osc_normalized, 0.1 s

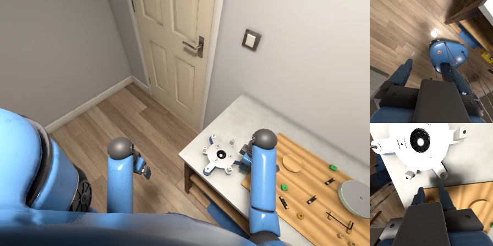R 449 -144 91, 0 0 -100, 93 -37 0, 38. L 264 287 110, 0 0 -100, 0 -100 0, 94. Base. Camera 98 22 836, 53 17 -83, 31 -95 0

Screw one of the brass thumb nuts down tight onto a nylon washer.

[-0.083, -0.121, -0.020, 0.006, 0.004, 0.088, 0.20, 0.000, 0.000, 0.000, 0.000, 0.000, 0.000, -1.00, 0.000, 0.000, 0.000]
